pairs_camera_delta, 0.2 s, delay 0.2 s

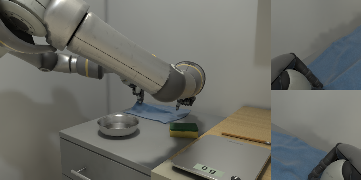R 182 74 1031, -33 85 42, 55 -19 81, 0, tips 11 33 105, 15 41 105, 5 37 61, -8 34 54, -18 33 49. L 27 52 1133, 15 98 12, -56 18 -81, 0, tips 13 -32 105, 14 -43 105, 5 -38 53, -9 -36 47, -18 -35 43. Camera 1046, 0 -98 -20

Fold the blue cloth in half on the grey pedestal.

R: position x=+1 y=+4 z=+2 rotation rx=-1.5 ry=+0.3 rz=-1.5 grip=+21 thumb thumb_x=+0 thumb_y=-19 thumb_z=+0 index index_x=-2 index_y=+24 index_z=+2 middle middle_x=+0 middle_y=+0 middle_z=+1 ring ring_x=+0 ring_y=+0 ring_z=+1 little little_x=+0 little_y=+0 little_z=+0 | L: position x=-5 y=+22 z=-4 rotation rx=-0.5 ry=-0.1 rz=+0.5 grip=+1 thumb thumb_x=+1 thumb_y=-15 thumb_z=-5 index index_x=+3 index_y=+15 index_z=-6 middle middle_x=+0 middle_y=+0 middle_z=+0 ring ring_x=+0 ring_y=+0 ring_z=+0 little little_x=+1 little_y=+1 little_z=+1
